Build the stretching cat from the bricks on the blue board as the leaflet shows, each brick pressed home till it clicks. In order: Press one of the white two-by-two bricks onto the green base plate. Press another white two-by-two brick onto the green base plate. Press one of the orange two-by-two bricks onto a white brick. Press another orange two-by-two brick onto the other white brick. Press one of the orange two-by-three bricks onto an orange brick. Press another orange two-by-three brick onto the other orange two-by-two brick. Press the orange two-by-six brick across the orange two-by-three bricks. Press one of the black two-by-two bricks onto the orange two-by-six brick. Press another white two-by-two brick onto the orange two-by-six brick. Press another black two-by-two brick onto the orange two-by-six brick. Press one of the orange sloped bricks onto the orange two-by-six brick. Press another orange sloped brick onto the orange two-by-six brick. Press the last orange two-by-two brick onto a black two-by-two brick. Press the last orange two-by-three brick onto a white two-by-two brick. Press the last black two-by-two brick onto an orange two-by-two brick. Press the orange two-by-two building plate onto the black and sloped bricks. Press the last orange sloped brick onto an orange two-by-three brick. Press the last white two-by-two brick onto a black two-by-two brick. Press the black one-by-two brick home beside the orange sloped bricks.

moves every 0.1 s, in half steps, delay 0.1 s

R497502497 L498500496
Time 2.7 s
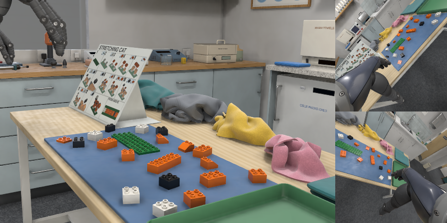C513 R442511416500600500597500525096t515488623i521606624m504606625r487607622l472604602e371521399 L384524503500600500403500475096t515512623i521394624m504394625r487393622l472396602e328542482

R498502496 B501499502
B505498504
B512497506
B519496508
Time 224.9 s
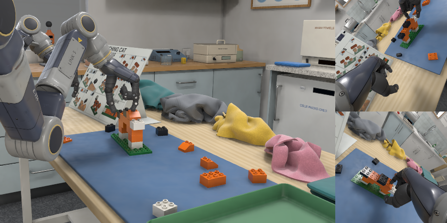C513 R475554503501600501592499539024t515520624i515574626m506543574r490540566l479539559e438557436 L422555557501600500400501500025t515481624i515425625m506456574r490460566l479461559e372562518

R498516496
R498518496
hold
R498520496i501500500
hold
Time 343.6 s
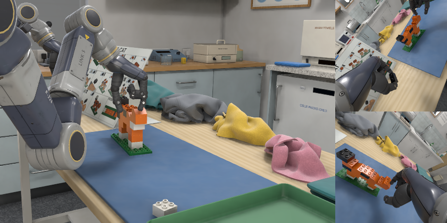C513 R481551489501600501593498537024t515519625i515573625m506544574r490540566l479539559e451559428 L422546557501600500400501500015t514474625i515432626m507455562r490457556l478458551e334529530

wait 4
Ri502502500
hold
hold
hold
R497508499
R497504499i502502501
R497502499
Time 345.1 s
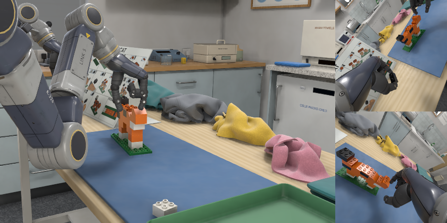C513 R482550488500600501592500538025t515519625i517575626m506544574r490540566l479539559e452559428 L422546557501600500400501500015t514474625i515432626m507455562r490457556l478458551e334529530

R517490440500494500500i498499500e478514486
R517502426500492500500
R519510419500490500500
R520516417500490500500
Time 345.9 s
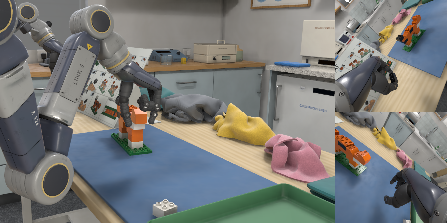C513 R490552458500600500587500549025t515519625i515575626m506544574r490540566l479539559e447567412 L422546557501600500400501500015t514474625i515432626m507455562r490457556l478458551e334529530

R522516418500492500500
R520516418500492500500
R518516417500490500500
R518516417500490500500
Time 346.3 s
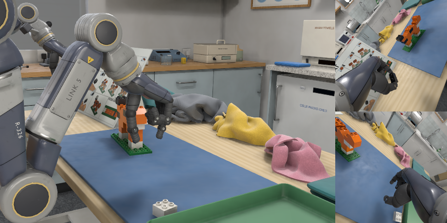C513 R495555440500600501583500555025t515519625i515575626m506544574r490540566l479539559e444570402 L422546557501600500400501500015t514474625i515432626m507455562r490457556l478458551e334529530

R519516419500490500500t500499500i500501500
R518516417500490500500
R520516417500490500500
R519526426498492501500
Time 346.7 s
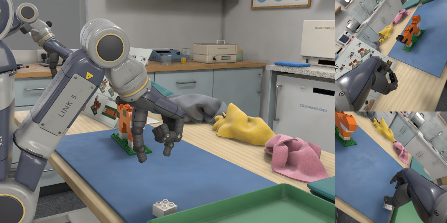C513 R499559422500600501578499562025t515519625i515575626m506544574r490540566l479539559e440571396 L422546557501600500400501500015t514474625i515432626m507455562r490457556l478458551e334529530

R514536439498492501500
R510542458 Lt502491498i502511497
R506544475
R503538488
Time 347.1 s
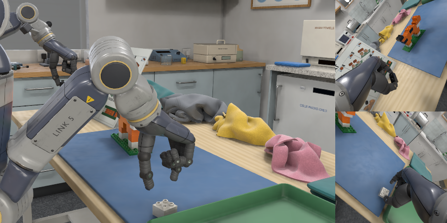C513 R503568409499600501575500566026t515519625i515576626m506544574r490540566l479539559e436572393 L422546557501600500400501500016t515475625i515433626m507455562r490457556l478458551e334529530

R502528495
R501518497
R501510497
hold
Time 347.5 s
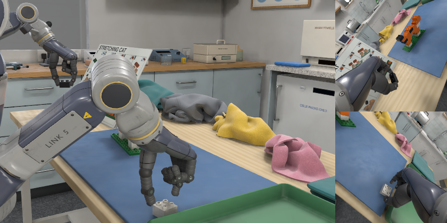C513 R503573408499600500575500566026t515519625i515576626m506544574r490540566l479539559e429572391 L422546557501600500400501500016t516475625i515433625m507455562r490457556l478458551e334529530

R499502498
hold
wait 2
R501502497
R503506497
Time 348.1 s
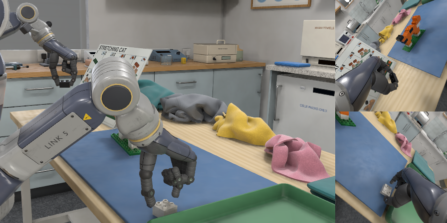C513 R503574408499600500575500566026t515519625i515576626m506544574r490540566l479539559e429572391 L422546557501600500400501500016t516475625i515433625m507455562r490457556l478458551e334529530

R503512497 Lt499490498
R503516497499500498500
R503516497
R505514496
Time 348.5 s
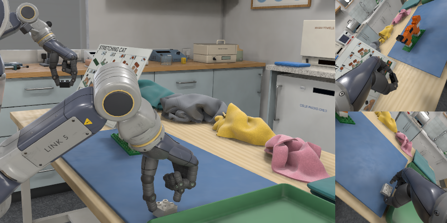C513 R504576407500600500575500566026t515519625i515576626m506544574r490540566l479539559e427572390 L422546557501600500400501500016t515475625i515433625m507455562r490457556l478458551e334529530

R502510495
R500506496 Lt502490498i501509498
hold
hold
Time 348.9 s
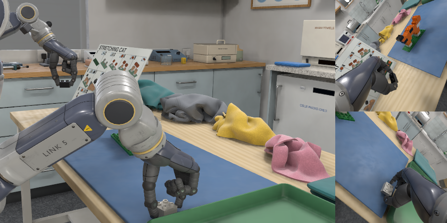C513 R505579407500600500575500566026t515519625i515576626m506544574r490540566l479539559e426571389 L422546557501600500400501500016t514475625i515433625m507455562r490457556l478458551e334529530

Rt500505500i500495500
Rt500513500i500487500
Rt500513500i500487500
Rt500511500i500490500
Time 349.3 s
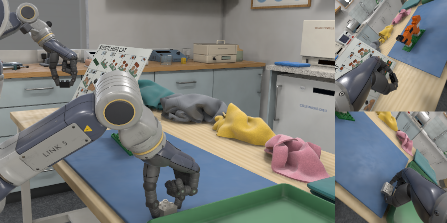C513 R505579407500600500575500566022t515521625i515573626m506544574r490540566l479539559e426571389 L422546557501600500400501500016t515475625i515433625m507455562r490457556l478458551e334529530

Rt501504498i501494498r500500499
Rt501508497i502490496m500500497r500500497l500500497
hold
Rm500500497r500500497l501500497
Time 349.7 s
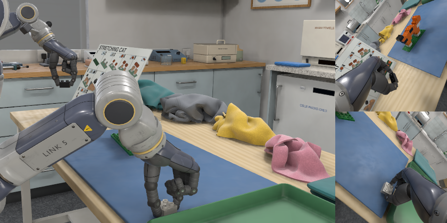C513 R505579407500600500575500566015t515525625i515568626m506544574r490540566l479539559e426571389 L422546557501600500400501500016t515475625i515433625m507455562r490457556l478458551e334529530

Ri501492498m500500497r500500497l501501498
Rm500500497r500500497l501501498
hold
R499498498m500500497r500500497l500500498
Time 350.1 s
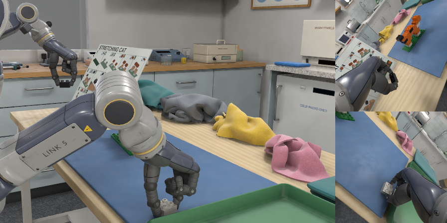C513 R505579407500600500575500566015t515525625i516567625m506544569r490540561l479540555e426571389 L422546557501600500400501500016t515475625i515433625m507455562r490457556l478458551e334529530

R499484498
R497468499m500500497r500501497l500500498
R495452504
R491442515m500501497l500501498
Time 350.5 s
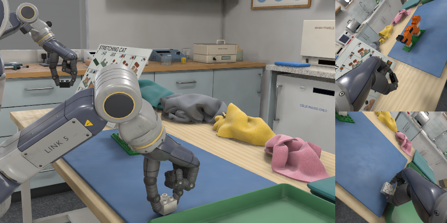C513 R505576407500600500575500566015t515525625i516567625m506544566r490540559l479540553e428572390 L422546557501600500400501500016t515475625i515433625m507455562r490457556l478458551e334529530

R484444542500504500500
R477452565500506500500r499501499
R475458577500506500500
R481464579501506502500
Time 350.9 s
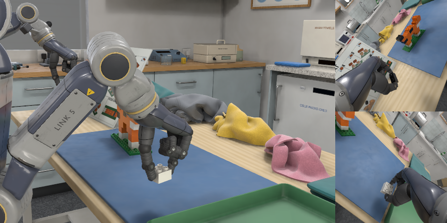C513 R502565414500600500576500565016t515525625i516567625m506545563r490541557l479541551e437572394 L422546557501600500400501500016t515475625i515433625m507455562r490457556l478458551e334529530

R481466581503506501500r500502499l500501500
R481468581502506499500
R480470582500506500500e528490549
R477472580500506500500
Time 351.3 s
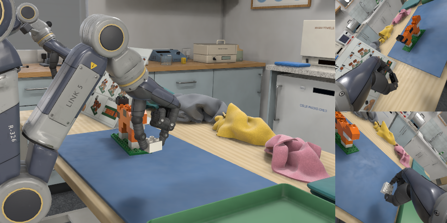C513 R497556435500600500580500560016t515525625i516567625m506545563r490543556l478542551e444570400 L422546557501600500400501500016t515475625i515433625m507455562r490457556l478458551e334529530

R480476568502504499500
R487478554502504499500e508484551
R490478551501504502500e487480569
R486472561501504502500e472472585
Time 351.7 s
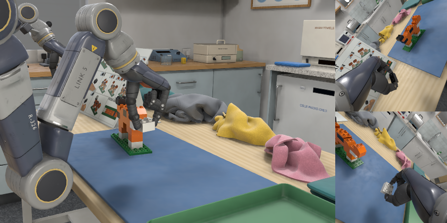C513 R493550450501600500582499557016t515525625i516567625m506545563r490543556l478542551e448567412 L422546557501600500400501500016t515475625i515433625m507455562r490457556l478458551e334529530

R480466573500506500500e470466586
R479470580499506498500
R480478582502506499500t501510498
R479486580502508499500
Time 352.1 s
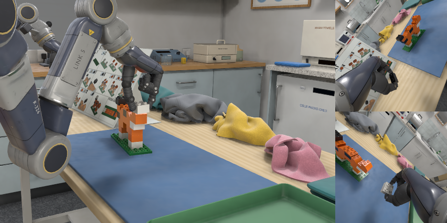C513 R490544464500600500584500554015t515525625i516567625m506545563r490543556l478542551e443560429 L422546557501600500400501500016t515475625i515433625m507455562r490457556l478458551e334529530

R472494580500508500500e481478535
R472498585502506499500
R473500587502506499500
R475502586502508499500
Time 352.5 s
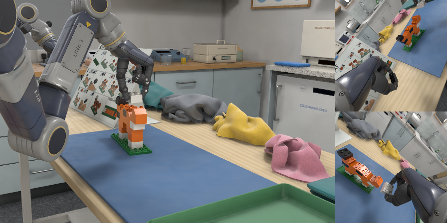C513 R485542483500600500587500549015t515525625i516567625m506545563r490543556l478542551e439555437 L422546557501600500400501500016t515475625i515433625m507455562r490457556l478458551e334529530

R474500584502508499500
R471498583502508499500
R471498583502508499500 Lt500490498
R473498582502506499500
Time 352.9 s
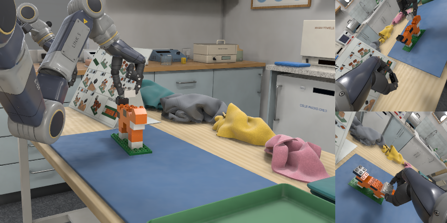C513 R478542505500600500590500543015t515525625i516567625m506545563r490543556l478542551e437549444 L422546557501600500400501500016t515475625i515433625m507455562r490457556l478458551e334529530

R478500578502506499500
R480502568502506499500
R483502554502506499500
R489508534
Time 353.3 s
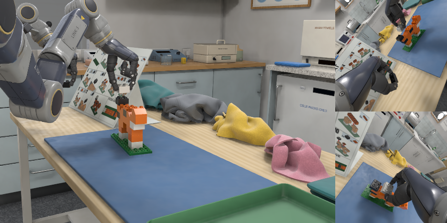C513 R473543523501600500592499538015t515525625i516567625m506545563r490543556l478542551e435539452 L422546557501600500400501500016t515475625i515433625m507455562r490457556l478458551e334529530

R495516518
R499514507
R502508499
R503504497
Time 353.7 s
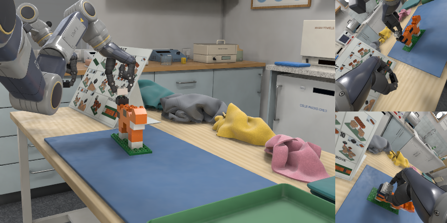C513 R471545529501600500593499537015t515525625i516567625m506545563r490543556l478542551e434537454 L422546557501600500400501500016t515475625i515433625m507455562r490457556l478458551e334529530

R501504497
hold
hold
hold
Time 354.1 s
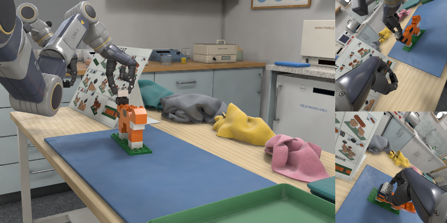C513 R472547529501600500593499537015t515525625i516567625m506545563r490543556l478542551e434537453 L422546557501600500400501500016t515475625i515433625m507455562r490457556l478458551e334529530

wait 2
R501500497497502503500
R504502498496502506500
Rt502510498i500493499
hold
